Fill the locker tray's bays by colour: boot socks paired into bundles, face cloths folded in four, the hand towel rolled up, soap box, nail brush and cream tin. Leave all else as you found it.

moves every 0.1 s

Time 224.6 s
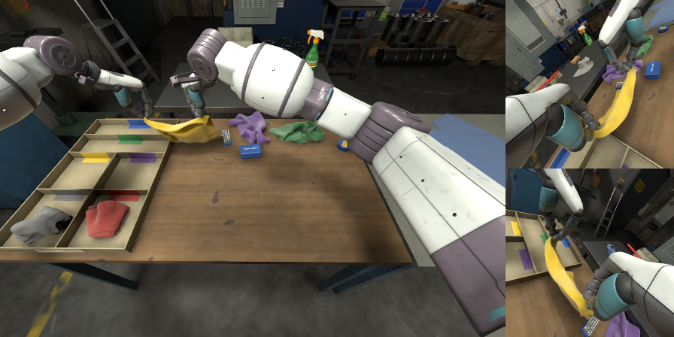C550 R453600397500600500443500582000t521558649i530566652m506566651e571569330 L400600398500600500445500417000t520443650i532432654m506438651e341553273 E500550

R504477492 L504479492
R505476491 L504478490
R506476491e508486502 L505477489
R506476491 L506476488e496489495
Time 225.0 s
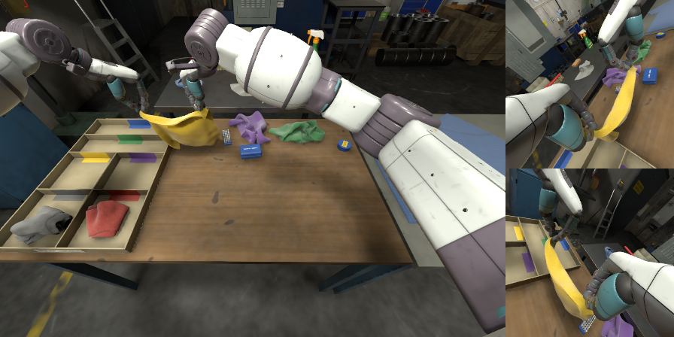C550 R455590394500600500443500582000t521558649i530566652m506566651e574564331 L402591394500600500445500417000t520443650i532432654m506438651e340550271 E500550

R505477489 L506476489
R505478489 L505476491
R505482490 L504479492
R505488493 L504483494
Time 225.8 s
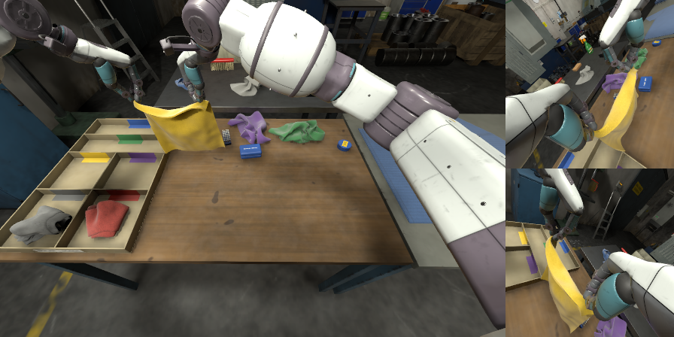C550 R457580388500600500443500582000t521558649i530566652m506566651e577559331 L405579389500600500444500417000t520443650i532432654m506438651e338546269 E500550

hold
hold
hold
hold
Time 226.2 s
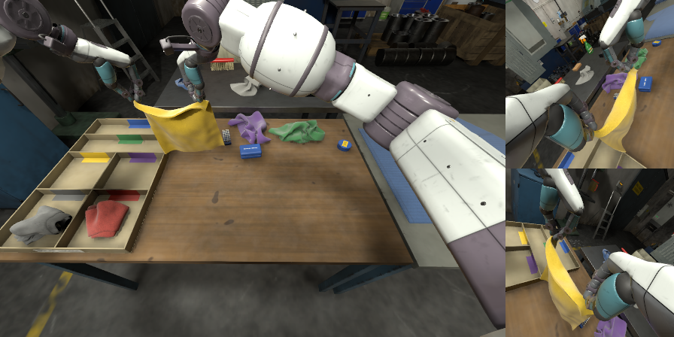C550 R457580388500600500443500582000t521558649i530566652m506566651e577559331 L405579389500600500444500417000t520443650i532432654m506438651e338546269 E500550

hold
hold
hold
hold
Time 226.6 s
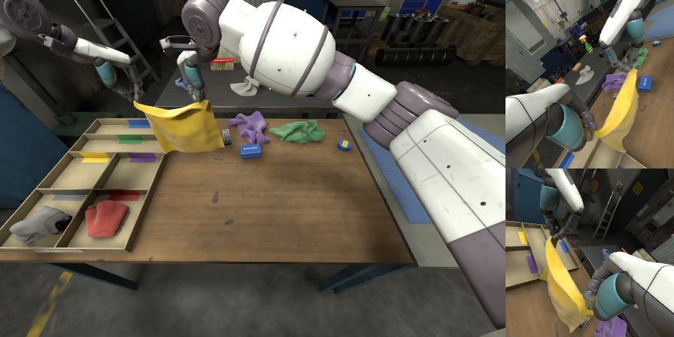C550 R457580388500600500443500582000t521558649i530566652m506566651e577559331 L405579389500600500444500417000t520443650i532432654m506438651e338546269 E500550

hold
hold
hold
hold
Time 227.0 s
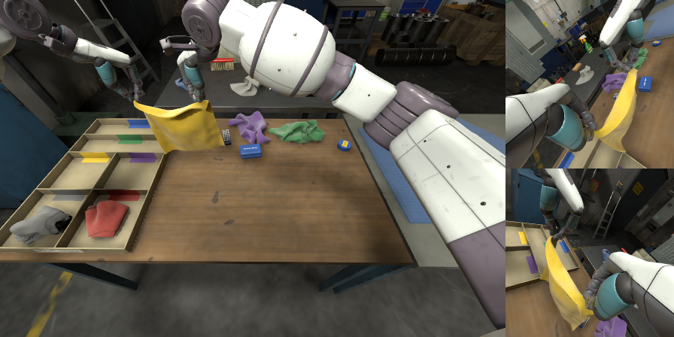C550 R457580388500600500443500582000t521558649i530566652m506566651e577559331 L405579389500600500444500417000t520443650i532432654m506438651e338546269 E500550

hold
hold
hold
hold
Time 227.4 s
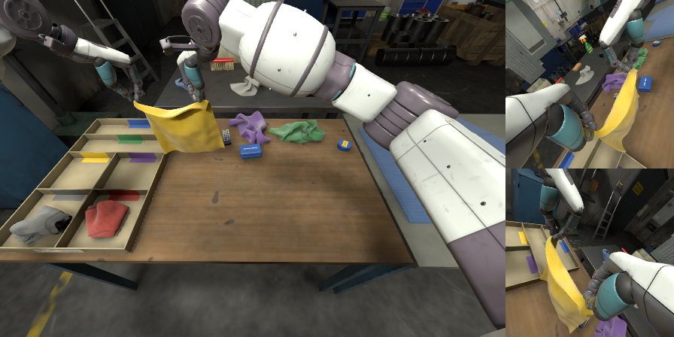C550 R457580388500600500443500582000t521558649i530566652m506566651e577559331 L405579389500600500444500417000t520443650i532432654m506438651e338546269 E500550

hold
hold
hold
hold
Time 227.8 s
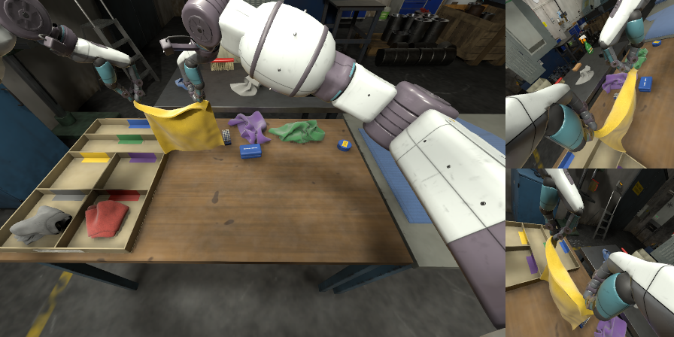C550 R457580388500600500443500582000t521558649i530566652m506566651e577559331 L405579389500600500444500417000t520443650i532432654m506438651e338546269 E500550

hold
hold
hold
hold
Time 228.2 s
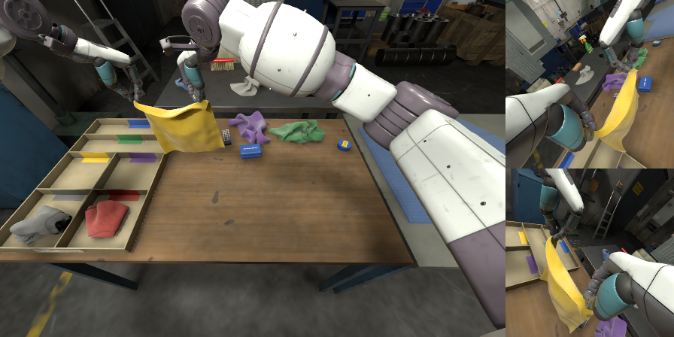C550 R457580388500600500443500582000t521558649i530566652m506566651e577559331 L405579389500600500444500417000t520443650i532432654m506438651e338546269 E500550

hold
hold
hold
hold
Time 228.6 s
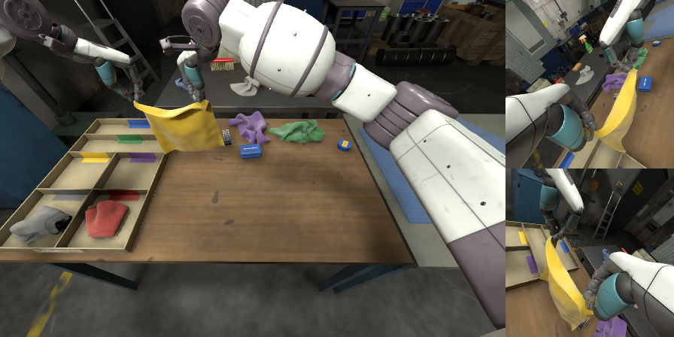C550 R457580388500600500443500582000t521558649i530566652m506566651e577559331 L405579389500600500444500417000t520443650i532432654m506438651e338546269 E500550

hold
R504498495 L504498496
R509497490 L510497491
R515495483 L517496483
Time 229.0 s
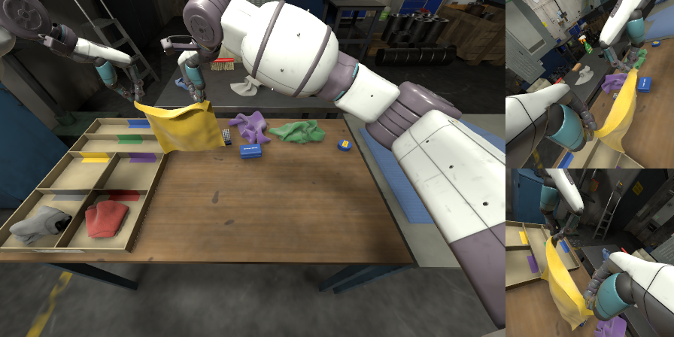C550 R459579386500600500443500582000t521558649i530566652m506566651e579559330 L406579387500600500445500417000t520443650i532432654m506438651e338545268 E500550

R520494479 L522497478
R523494476e526498493 L523497476
R523495476 L523497476
R522497476 L521497476
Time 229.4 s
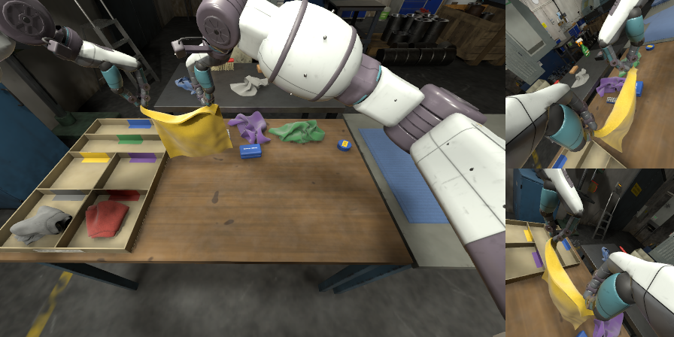C550 R467577378500600501443499582000t521558649i530566652m506566651e588559328 L415577378500600500445500417000t520443650i532432654m506438651e336545265 E500550

R520499476 L521498476
R521499476 L521497476e497495494
R522499475 L521497477
R524499476 L521497477
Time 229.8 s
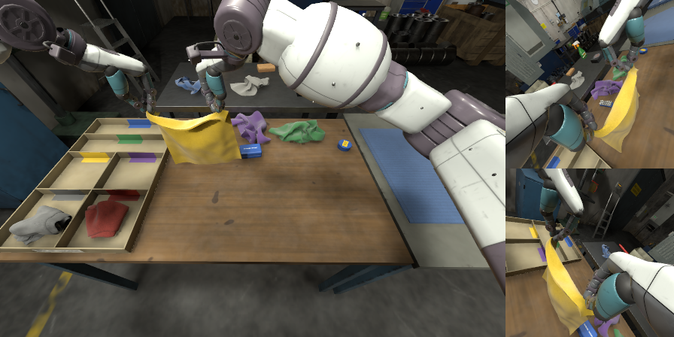C550 R476576367500600500443500582000t521558649i530566652m506566651e598561324 L424576368500600500445500417000t520443650i532432654m506438651e335543262 E500550

R523500477e525499488 L521498477
R523500478 L522499476
R523501477 L522500476
R522502477 L521502476
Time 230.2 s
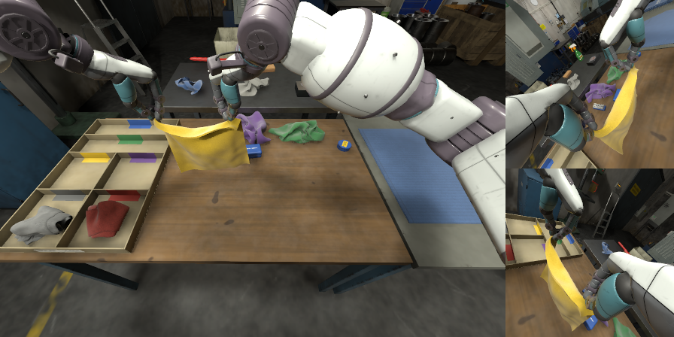C550 R485577358500600501443500582000t521558649i530566652m506566651e608562319 L432576359500600500445500417000t520443650i532432654m506438651e335543261 E500550

R521501477 L520501477
R521501478 L520501477
R522503478 L520501478
R522505477 L521502478
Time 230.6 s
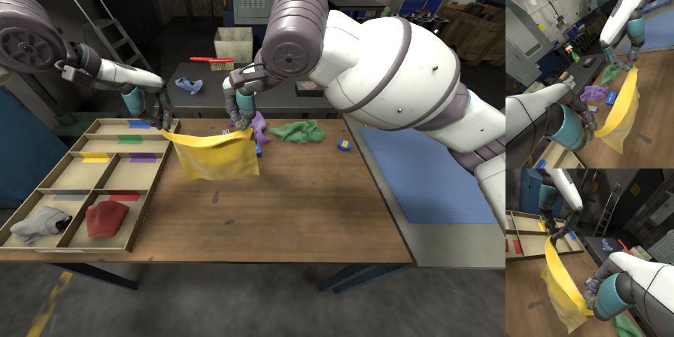C550 R494577349500600500443500582000t521558649i530566652m506566651e617563313 L440576349500600500445500417000t520443650i532432654m506438651e335543261 E500550

R522506476 L521503478
R522507475 L521505477
R522507475e525499481 L520506476
R521507476e525498480 L520508475
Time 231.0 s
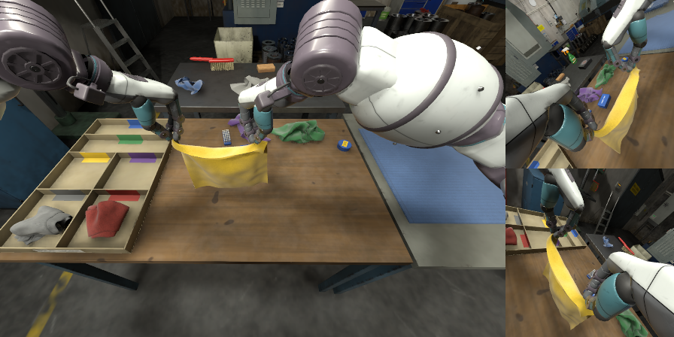C550 R503580339500600500443500582000t521558649i530566652m506566651e627564305 L449578340500600500445500417000t520443650i532432654m506438651e335544262 E500550

R521507477 L519509475
R521507477 L519510476
R521508477 L519510477
R518505481 L517508480
